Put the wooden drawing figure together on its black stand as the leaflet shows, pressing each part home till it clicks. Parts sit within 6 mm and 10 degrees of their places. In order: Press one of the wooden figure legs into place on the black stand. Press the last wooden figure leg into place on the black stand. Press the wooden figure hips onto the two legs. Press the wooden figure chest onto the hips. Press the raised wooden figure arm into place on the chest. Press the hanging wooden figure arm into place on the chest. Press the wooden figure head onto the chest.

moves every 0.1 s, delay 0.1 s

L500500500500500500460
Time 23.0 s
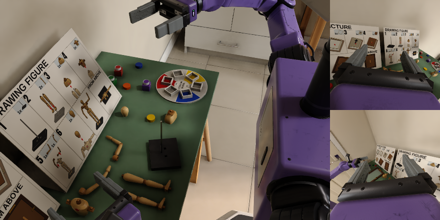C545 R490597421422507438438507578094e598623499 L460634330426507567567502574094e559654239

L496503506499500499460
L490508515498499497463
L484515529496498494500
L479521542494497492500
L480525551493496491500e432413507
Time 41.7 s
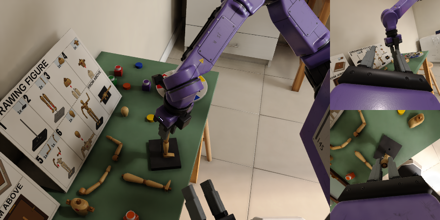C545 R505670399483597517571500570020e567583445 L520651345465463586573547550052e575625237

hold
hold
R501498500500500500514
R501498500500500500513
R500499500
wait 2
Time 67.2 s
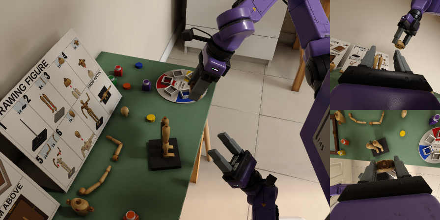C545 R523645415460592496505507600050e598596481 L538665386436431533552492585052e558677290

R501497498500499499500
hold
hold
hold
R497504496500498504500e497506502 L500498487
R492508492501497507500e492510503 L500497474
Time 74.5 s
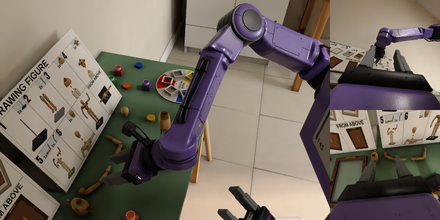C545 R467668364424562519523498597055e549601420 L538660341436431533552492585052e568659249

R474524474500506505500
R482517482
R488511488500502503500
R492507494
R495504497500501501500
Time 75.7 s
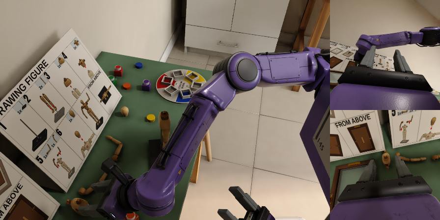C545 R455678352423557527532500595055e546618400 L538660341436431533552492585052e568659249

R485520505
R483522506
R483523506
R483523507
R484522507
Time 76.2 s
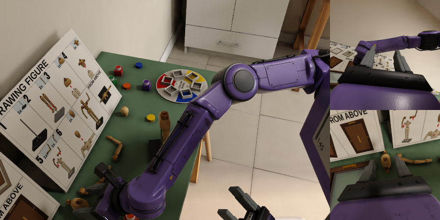C545 R450685354423558527532500595055e546626398 L538660341436431533552492585052e568659249

R485519506500499501500
R490513504
hold
hold
hold
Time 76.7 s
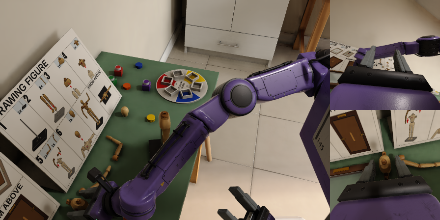C545 R445692356422557526532500595055e546634396 L538660341436431533552492585052e568659249

R500500500
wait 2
R500500500500500500460
R500500500500500500460
R500500500500500500460
R500500500500500500490
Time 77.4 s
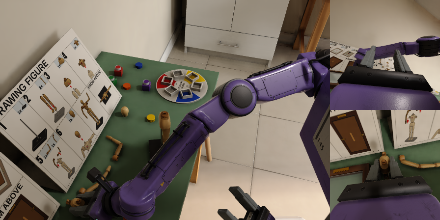C545 R445692356422557526532500595028e546634395 L538660341436431533552492585052e568659249

R500500500500500500490
R500500500500500500490
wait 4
R500492500
R500483500
R500472500
R500466500
R501468500
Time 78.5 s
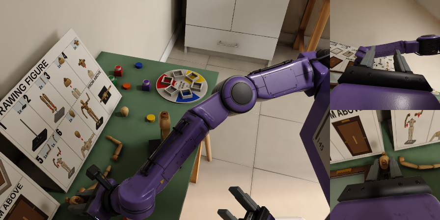C545 R445688356422557526532500595028e546631396 L538660341436431533552492585052e568659249

R501473500
R500483500
hold
hold
R500499500
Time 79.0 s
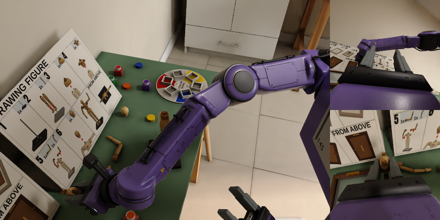C545 R445679356422557526532500595028e546625398 L538660341436431533552492585052e568659249

hold
hold
R504495505500496500500
R509490509500491500500
R516482515500485500500
R523477518500480500500
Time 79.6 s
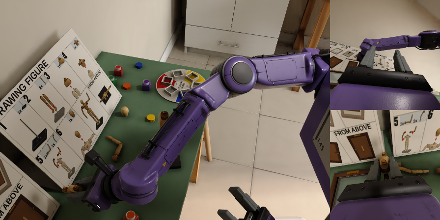C545 R446677358421557522526500596028e545622402 L538660341436431533552492585052e568659249

R527474520500477499500
R529473520499476499500
R529473520499475499500e517468568
R529472521499475499500e521475566
R529472521500475500500
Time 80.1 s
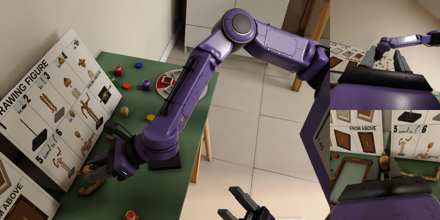C545 R457667366418557496495500600028e547606429 L538660341436431533552492585052e568659249

R530472521500475500500
R530472521500475500500
R531473521500474500500
R531473521500474500500
R531473521500474500500
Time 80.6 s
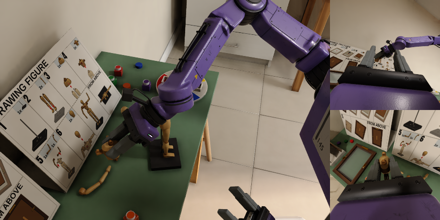C545 R469656374424557468461499592028e558600453 L538660341436431533552492585052e568659249

R531472522500475500500
R531473522499475500500
R531473522499475500500
R531473522499475500500
R532474522500474500500
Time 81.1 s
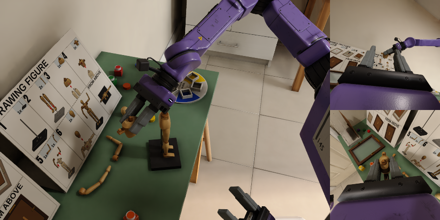C545 R481645383439557445432499574028e573601471 L538660341436431533552492585052e568659249

R532475522500474500500
R533477522499473500500
R534479523499473500500
R534485524499474500500
R534491525499474500500
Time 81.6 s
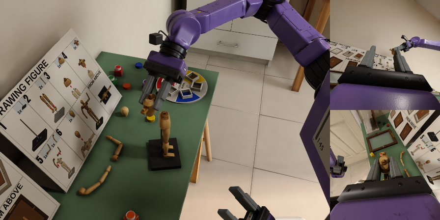C545 R495636393462557427411499546028e582612482 L538660341436431533552492585052e568659249

R533499524499474500500
R533506525500474500500
R533512525500475500500
R532514525500476500500
R528513522500478499500
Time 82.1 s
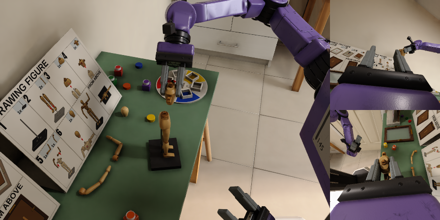C545 R508637403489557419401499513028e587618486 L538660341436431533552492585052e568659249

R523511518500482499500
R516508513500487499500
R511506508500491500500
R507504505
R504502503500497500500
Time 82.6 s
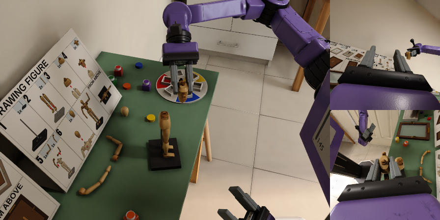C545 R516641409507557418400499492028e589620487 L538660341436431533552492585052e568659249

hold
hold
hold
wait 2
R492500494
R485501488
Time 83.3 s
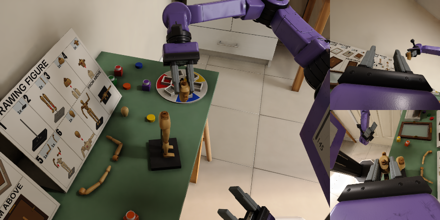C545 R517641409508557418401499490028e589620488 L538660341436431533552492585052e568659249

R478501483
R475501481
R474501481
R476502481
R481504486
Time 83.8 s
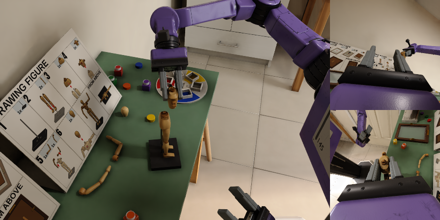C545 R508642403509557418401500489028e580617483 L538660341436431533552492585052e568659249

R488507491
R495506496
R499504499500500500500
R500501500
hold
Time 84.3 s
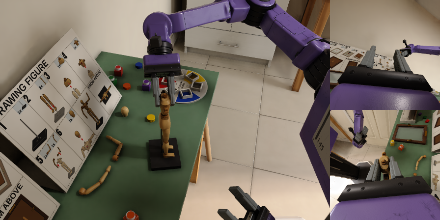C545 R504644400508557418401500490028e575617480 L538660341436431533552492585052e568659249

hold
R500500500
R500501500
R500503500
R500505499
R500506500
R500506500
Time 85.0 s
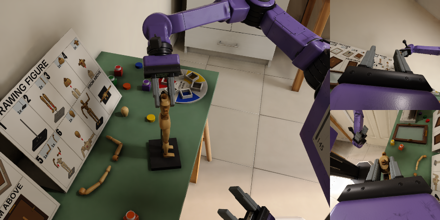C545 R504644400508557418401500490028e575617480 L538660341436431533552492585052e568659249

R500506499
R500506498
hold
hold
hold
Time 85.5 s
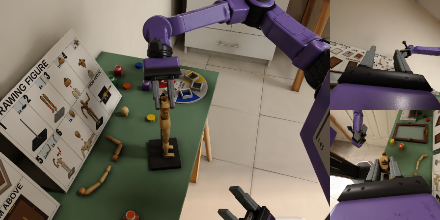C545 R504646400508557418401500490028e575617480 L538660341436431533552492585052e568659249

R500501500
R500499500
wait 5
R500498500
hold
hold
R500498500500500500517
hold
hold
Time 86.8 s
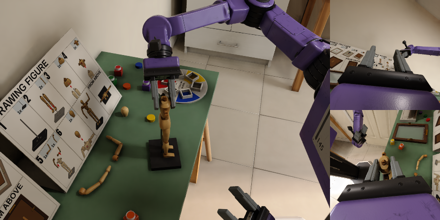C545 R504646400508557418401500490045e575617480 L538660341436431533552492585052e568659249

hold
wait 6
R500501500
hold
hold
R500492509
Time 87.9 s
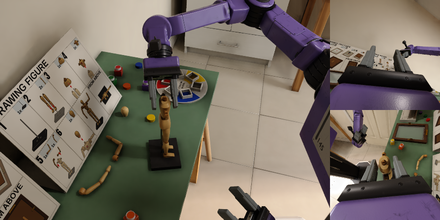C545 R504646400508557418401500490045e575617480 L538660341436431533552492585052e568659249

R499482519
R497470527
R493464529500501500495
R481467522500505500500
R468478514500509500500
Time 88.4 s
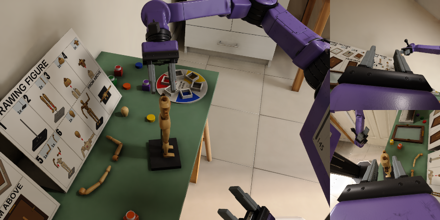C545 R502637408508557418400500491040e577616480 L538660341436431533552492585052e568659249

R461505508500512500500
R460533505500512500500
R463554505500512500500
R466564505500511500500
R468567505501510500500
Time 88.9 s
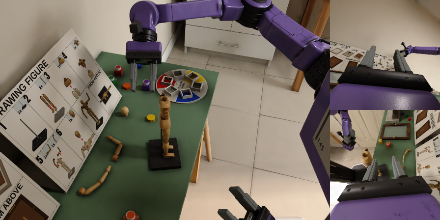C545 R487644411496557418400500505040e572616477 L538660341436431533552492585052e568659249

R469568504501510500500
R469567503501510501500
R470566504500510501500
R474557503500509501500
R479548503500508500500
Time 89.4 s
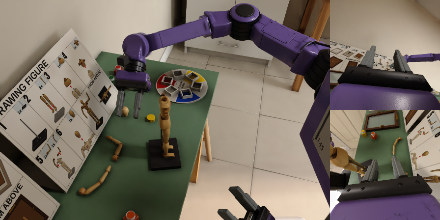C545 R475670413485557419402500518040e565625474 L538660341436431533552492585052e568659249

R485534502
R490523502501504500500
R494514501
R497508500
hold
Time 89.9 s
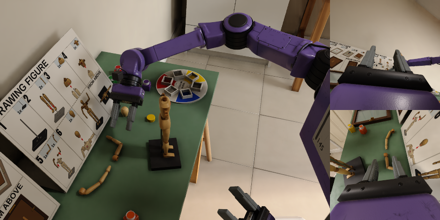C545 R470682414480558421403500525040e561631470 L538660341436431533552492585052e568659249

R499502500
hold
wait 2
R499506495
R497513490
R496519485
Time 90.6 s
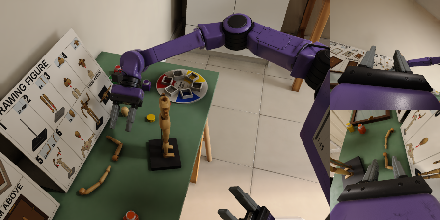C545 R469683414480558421403500525040e561632470 L538660341436431533552492585052e568659249

R495521483499501500500
R496523482
R495522483
R496522484
R496519485
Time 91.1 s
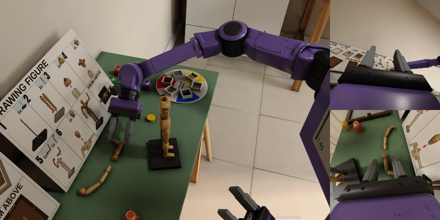C545 R467691407479557421403500525040e558636466 L538660341436431533552492585052e568659249

R497513490
hold
R500502498
hold
hold
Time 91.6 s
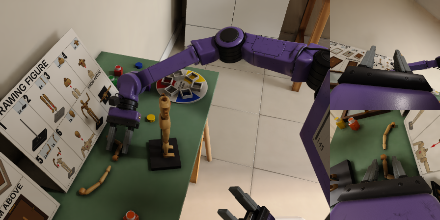C545 R466697403479557421403500526040e556639463 L538660341436431533552492585052e568659249

hold
R500500500500500500494
R501500500500500500473
hold
hold
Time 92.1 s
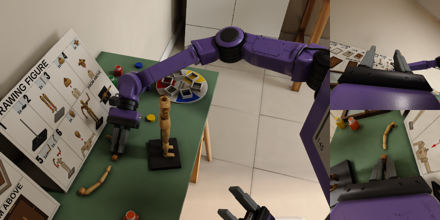C545 R466697403479557421403500526013e556639463 L538660341436431533552492585052e568659249

hold
R500499500500500500487
hold
hold
R500500500
hold
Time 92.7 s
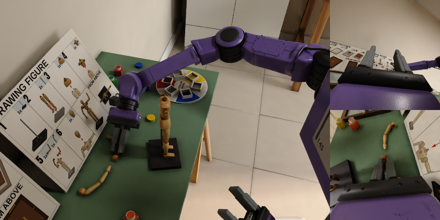C545 R466697403479557421403500526012e556639463 L538660341436431533552492585052e568659249

hold
R500492500
R500483500
R500472500e503483505
R501467500
R501468500
R501474500
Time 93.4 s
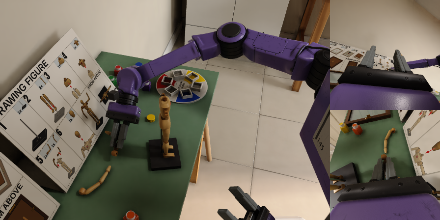C545 R466689403479557421403500526012e557635465 L538660341436431533552492585052e568659249

R500483500
hold
hold
hold
hold
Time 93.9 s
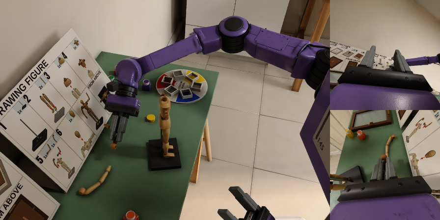C545 R467683403479557421403500526012e557632466 L538660341436431533552492585052e568659249

R502491502503502503500
R504481505506506506500
R507468509510510509500
R510459511512512511500
R511453512514514513500
R512451512514515514500
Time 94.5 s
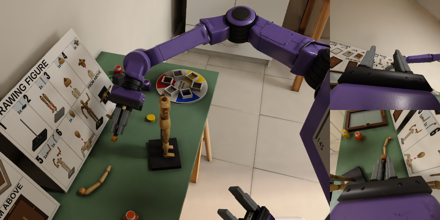C545 R468675405467562428406490534012e564625472 L538660341436431533552492585052e568659249

R512449513514515514500e534457514
R512448513514515515500e533457509
R512447513513513516500
R512448513511512519500
R512453513509509521500
